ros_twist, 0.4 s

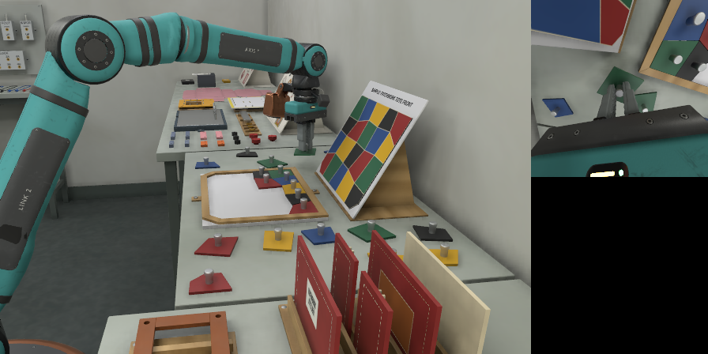R 643 608 65, 0 0 -100, -66 -75 0, 13. Camera 744 -624 383, -16 94 -31, 99 17 -1

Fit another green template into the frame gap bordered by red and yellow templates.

twist: {linear: {x: -0.066, y: -0.254, z: 0.002}, angular: {x: 0.00, y: 0.01, z: 0.27}}
gripper: {position: 0.000}
